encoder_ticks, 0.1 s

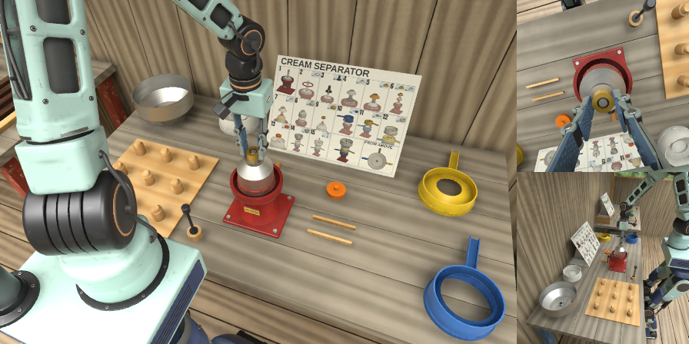R joints -25 25 -40 124 25 40 147, 415 -62 236, 0 0 -100, -1 100 0, 33. Torso joints 408. Base. Camera -133 -340 815, 61 30 -73, 37 -93 -7
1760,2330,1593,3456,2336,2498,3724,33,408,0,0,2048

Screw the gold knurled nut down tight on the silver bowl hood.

1728,2342,1553,3457,2367,2506,3864,20,408,0,0,2048
